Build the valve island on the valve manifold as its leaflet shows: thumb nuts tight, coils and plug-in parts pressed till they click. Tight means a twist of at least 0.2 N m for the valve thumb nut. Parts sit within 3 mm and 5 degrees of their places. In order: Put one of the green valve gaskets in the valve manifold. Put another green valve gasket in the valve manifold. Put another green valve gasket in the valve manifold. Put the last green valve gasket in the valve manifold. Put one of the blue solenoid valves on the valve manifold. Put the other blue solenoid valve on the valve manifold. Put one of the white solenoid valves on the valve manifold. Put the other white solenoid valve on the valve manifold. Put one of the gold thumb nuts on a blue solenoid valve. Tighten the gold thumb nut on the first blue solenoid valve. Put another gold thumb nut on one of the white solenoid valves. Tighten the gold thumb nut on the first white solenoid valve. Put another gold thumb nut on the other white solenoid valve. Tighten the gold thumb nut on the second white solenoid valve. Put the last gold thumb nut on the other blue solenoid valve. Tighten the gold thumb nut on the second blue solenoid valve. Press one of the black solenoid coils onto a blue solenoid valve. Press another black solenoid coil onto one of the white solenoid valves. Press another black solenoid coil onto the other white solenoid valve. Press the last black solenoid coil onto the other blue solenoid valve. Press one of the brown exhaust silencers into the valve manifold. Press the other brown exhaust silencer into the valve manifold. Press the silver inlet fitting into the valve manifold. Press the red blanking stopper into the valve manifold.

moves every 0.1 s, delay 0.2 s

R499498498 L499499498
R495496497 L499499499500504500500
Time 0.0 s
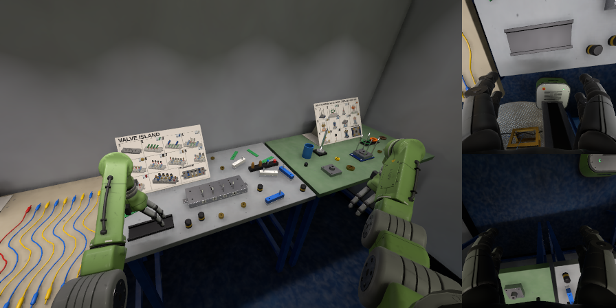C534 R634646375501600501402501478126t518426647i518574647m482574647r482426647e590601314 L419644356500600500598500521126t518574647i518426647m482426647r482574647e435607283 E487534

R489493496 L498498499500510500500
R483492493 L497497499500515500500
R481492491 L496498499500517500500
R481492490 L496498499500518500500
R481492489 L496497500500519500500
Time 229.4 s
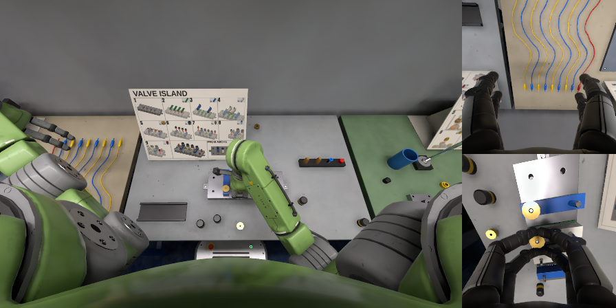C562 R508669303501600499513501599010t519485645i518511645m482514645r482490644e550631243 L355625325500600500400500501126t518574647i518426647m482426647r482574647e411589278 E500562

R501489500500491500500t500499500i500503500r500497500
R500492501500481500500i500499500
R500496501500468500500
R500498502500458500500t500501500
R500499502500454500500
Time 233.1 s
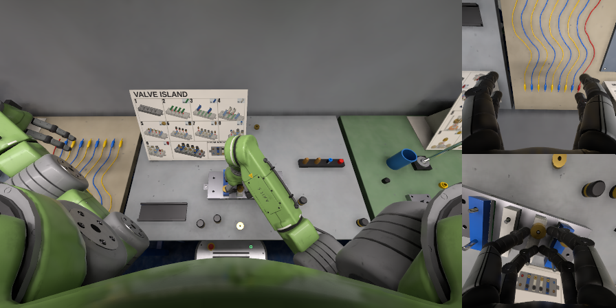C562 R506670307500600501406501466024t518479647i518519647m482506647r482493648e549620244 L355626325500600500400500501126t518574647i518426647m482426647r482574647e411590278 E500562

Rr500539469
Rm500461469
hold
Rt500528485i500461476m500464472r500536473
R501499500500501500500t500530484i500458473m500461469r500539470
R502499500500506500500
R503499500500512500500
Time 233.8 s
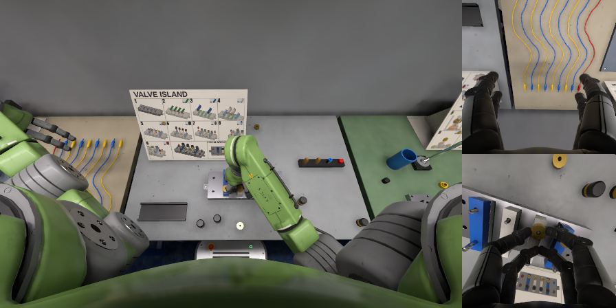C562 R506670307500600501406501466019t518482646i518517646m482504645r482495645e549620244 L355626325500600500400500501126t518574647i518426647m482426647r482574647e411590279 E500562

R503499500500515500500
R504499499500516500500
R504499499500516500500
R503499499500516500500
R503499499500516500500
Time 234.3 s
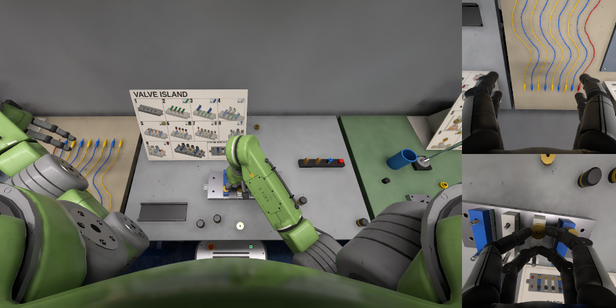C562 R507670307500600501401501487019t518483646i518517646m482504645r482495645e549621244 L355626325500600500400500501126t518574647i518426647m482426647r482574647e411590278 E500562

R503499499500516500500
R503499499500516500500
R503498499500516500500
R503498499500516501500
R503499499499516501500
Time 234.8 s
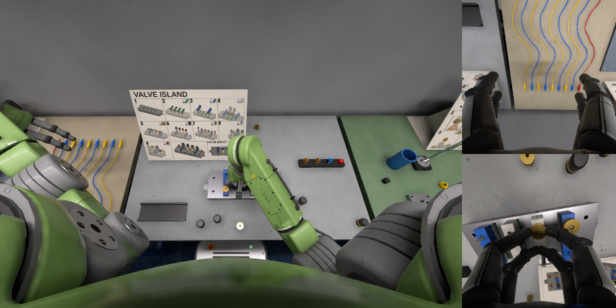C562 R508670307501600501401501516018t518483646i518517646m482504645r482495645e550623243 L355626325500600500400500501126t518574647i518426647m482426647r482574647e411590278 E500562

R503499498499516500500
R503499498500515500500
R502499498500510500500
hold
hold
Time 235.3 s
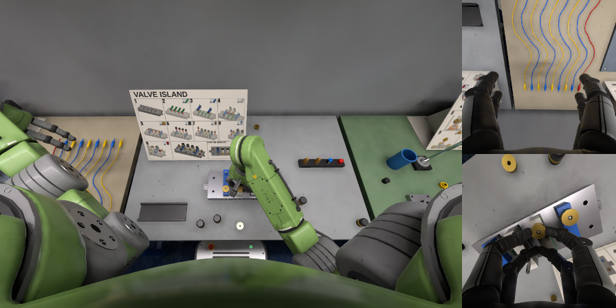C562 R510670307501600501410500544018t517483646i518517646m482504645r482495645e550624243 L355626325500600500400500501126t518574647i518426647m482426647r482574647e411590278 E500562

R501499499500504500500
R502499498500508500500
R502499498500510500500
R502499498500510500500
R502499498500507500500
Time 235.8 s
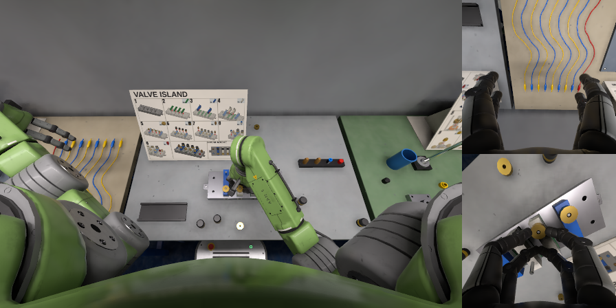C562 R510670306501600500414501551018t517483646i518517646m482504645r482495645e550625243 L355626325500600500400500501126t518574647i518426647m482426647r482574647e411590278 E500562

hold
R501499499
Ri499458473
Rt501523489i499466482m500469479r500531479
Rt501508497i500487495m500488494r500512494
Rt500499500i500500501m500501500r500499500
Rt500499500i500501500
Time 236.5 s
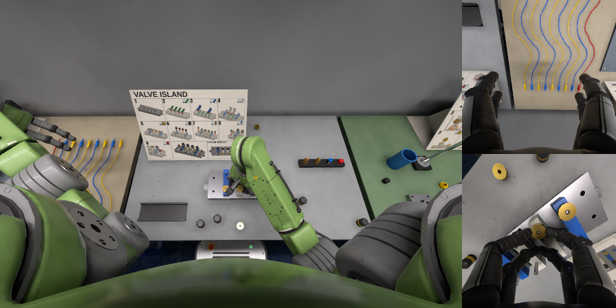C562 R510670306501600500419501559019t517482646i518517646m482504646r482494646e550625243 L355626325500600500400500501126t518574647i518426647m482426647r482574647e411590278 E500562

R501498499t500499500i500501500m500501500r500499500
R501492499t500499499i500502499m500501499r500499499
R501485500t500495500i500505500m500506500r500494500
R503481502500498500500t501492500i500508499m500515500r500485500
R506481505500494500500t501494501i500505500m500517501r500485501
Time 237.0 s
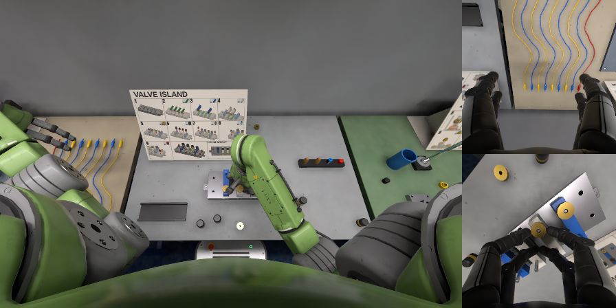C562 R510667306501600500419501559025t517479646i518520646m482507646r482491646e550625243 L355626325500600500400500501126t518574647i518426647m482426647r482574647e411590278 E500562

R513486515500485500500t501499500i500501500
R520494526500476500500t501502500
R525498538500466500500
R528500549500457499500e490493533
R527501556501451499500e491495542
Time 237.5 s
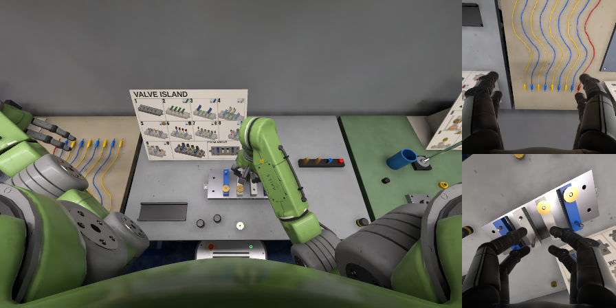C562 R517661316501600500406500534035t518474646i518525646m482524647r482476647e548619247 L355626325500600500400500501126t518574647i518426647m482426647r482574647e411590279 E500562

R525502560501449500500
R520503562501448500500
R516505563502448500500
R511507563502449501500
R507509563502451501500
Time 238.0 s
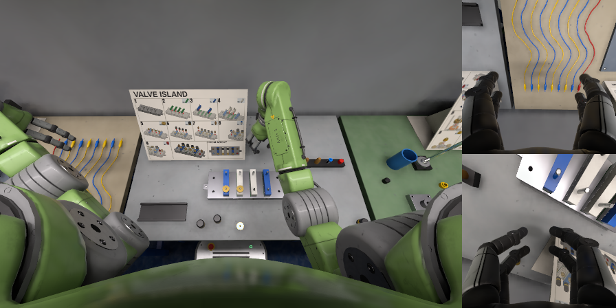C562 R529662347500600499417500444034t519475646i518525646m482525647r482476647e544613270 L355625325500600500400500501126t518574647i518426647m482426647r482574647e411590278 E500562

R502511557503456500500
R499514549503462500500
R497518537503471501500
R497520527503479501500
R498517514503488500500
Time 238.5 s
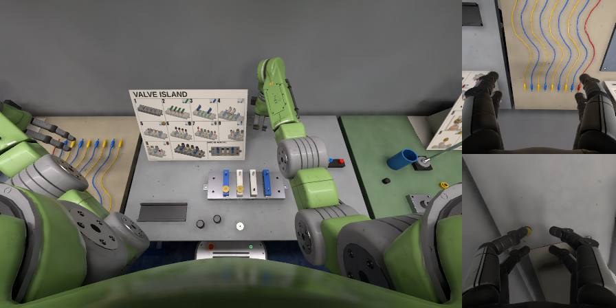C562 R532669377499600499484499401034t519475646i518525646m482525647r482476647e542603300 L355625325500600500400500501126t518574647i518426647m482426647r482574647e411590278 E500562

R499511505502495500500e498507505
R499507501e499508502
R500504500
hold
hold
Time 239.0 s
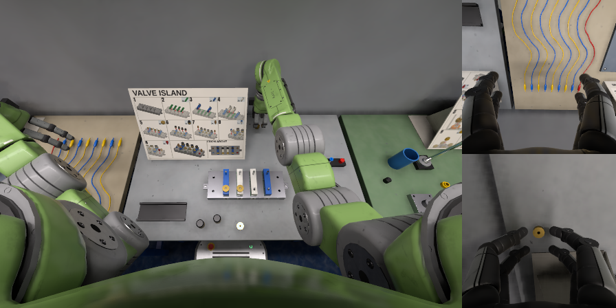C562 R531675384499600500500500400034t519475646i518525646m482525647r482476647e541602308 L355624325500600500400500501126t518574647i518426647m482426647r482574647e411588278 E500562

hold
R501500499
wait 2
R501506498t500502500i500498500m500497500r500503500e500496501
R501514497501500500500t500504500i500496500m500495500r500505500
R501518498m500495500r500505500
